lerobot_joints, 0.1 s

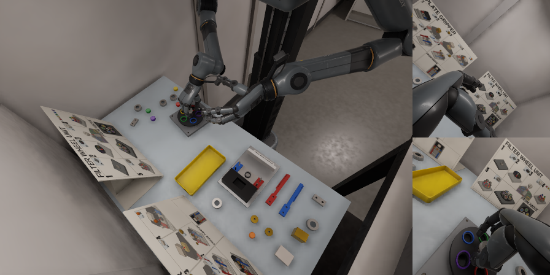R joints 3 21 -57 96 -21 -60 66, 439 -23 951, 2 1 -100, 100 6 2, 20, tips 17 21 123, 26 71 125, 6 44 75, -13 40 66. L joints -28 49 -18 131 -1 -9 135, 471 181 1230, 44 -89 -9, -84 -45 29, 96, tips 17 13 122, 29 -106 123, 6 -107 125, -18 -107 121. Torso joints 931. Camera 717 486 1643, -29 -44 -85, -77 64 -6
{"right_j1.pos": 2.9, "right_j2.pos": 20.6, "right_j3.pos": -57.3, "right_j4.pos": 95.9, "right_j5.pos": -21.1, "right_j6.pos": -60.1, "right_j7.pos": 66.2, "right_grip.pos": 20, "right_thumb_x.pos": 16.8, "right_thumb_y.pos": 21.4, "right_thumb_z.pos": 123.5, "right_index_x.pos": 25.7, "right_index_y.pos": 71.1, "right_index_z.pos": 125.1, "right_middle_x.pos": 5.6, "right_middle_y.pos": 43.9, "right_middle_z.pos": 74.9, "right_ring_x.pos": -13.1, "right_ring_y.pos": 40.0, "right_ring_z.pos": 66.4, "left_j1.pos": -27.6, "left_j2.pos": 49.1, "left_j3.pos": -18.0, "left_j4.pos": 130.6, "left_j5.pos": -1.5, "left_j6.pos": -9.3, "left_j7.pos": 135.0, "left_grip.pos": 100, "left_thumb_x.pos": 16.8, "left_thumb_y.pos": 12.6, "left_thumb_z.pos": 122.0, "left_index_x.pos": 29.1, "left_index_y.pos": -106.0, "left_index_z.pos": 123.5, "left_middle_x.pos": 5.6, "left_middle_y.pos": -106.9, "left_middle_z.pos": 124.6, "left_ring_x.pos": -18.0, "left_ring_y.pos": -107.0, "left_ring_z.pos": 121.0, "t1.pos": 931.2}

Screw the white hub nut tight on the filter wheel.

{"right_j1.pos": 2.7, "right_j2.pos": 21.9, "right_j3.pos": -56.4, "right_j4.pos": 96.7, "right_j5.pos": -20.1, "right_j6.pos": -59.3, "right_j7.pos": 65.6, "right_grip.pos": 25, "right_thumb_x.pos": 16.8, "right_thumb_y.pos": 19.0, "right_thumb_z.pos": 123.5, "right_index_x.pos": 25.7, "right_index_y.pos": 73.5, "right_index_z.pos": 125.1, "right_middle_x.pos": 5.6, "right_middle_y.pos": 43.9, "right_middle_z.pos": 74.3, "right_ring_x.pos": -13.2, "right_ring_y.pos": 40.1, "right_ring_z.pos": 66.1, "left_j1.pos": -27.7, "left_j2.pos": 49.1, "left_j3.pos": -18.0, "left_j4.pos": 130.6, "left_j5.pos": -1.4, "left_j6.pos": -9.2, "left_j7.pos": 135.0, "left_grip.pos": 100, "left_thumb_x.pos": 16.8, "left_thumb_y.pos": 12.6, "left_thumb_z.pos": 122.0, "left_index_x.pos": 29.1, "left_index_y.pos": -105.9, "left_index_z.pos": 123.5, "left_middle_x.pos": 5.6, "left_middle_y.pos": -106.9, "left_middle_z.pos": 124.6, "left_ring_x.pos": -18.0, "left_ring_y.pos": -107.0, "left_ring_z.pos": 121.0, "t1.pos": 931.2}
